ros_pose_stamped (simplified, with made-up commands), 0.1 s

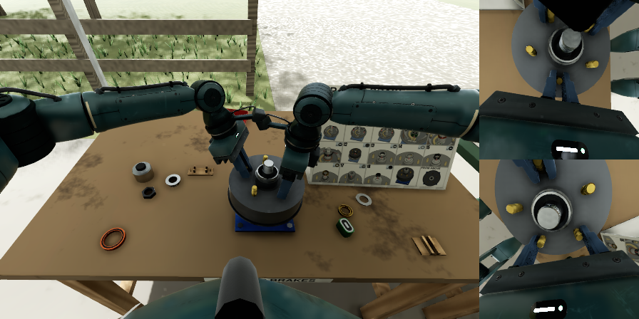R 450 -111 937, 2 8 -100, 95 -31 0, 79. L 482 -16 938, -14 -40 -91, -95 32 0, 12. Base. Head 0 44. Camera 113 0 1335, 72 0 -70, 0 -100 0
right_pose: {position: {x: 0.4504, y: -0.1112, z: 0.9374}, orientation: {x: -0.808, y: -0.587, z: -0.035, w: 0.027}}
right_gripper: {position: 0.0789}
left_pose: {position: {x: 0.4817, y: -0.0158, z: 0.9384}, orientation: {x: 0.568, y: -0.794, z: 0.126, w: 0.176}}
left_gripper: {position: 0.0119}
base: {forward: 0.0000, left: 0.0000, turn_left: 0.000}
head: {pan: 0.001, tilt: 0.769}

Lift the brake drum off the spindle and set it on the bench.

right_pose: {position: {x: 0.4504, y: -0.1126, z: 0.9606}, orientation: {x: -0.809, y: -0.586, z: -0.035, w: 0.026}}
right_gripper: {position: 0.0671}
left_pose: {position: {x: 0.4816, y: -0.0147, z: 0.9630}, orientation: {x: 0.570, y: -0.793, z: 0.128, w: 0.174}}
left_gripper: {position: 0.0001}
base: {forward: 0.0002, left: 0.0001, turn_left: 0.000}
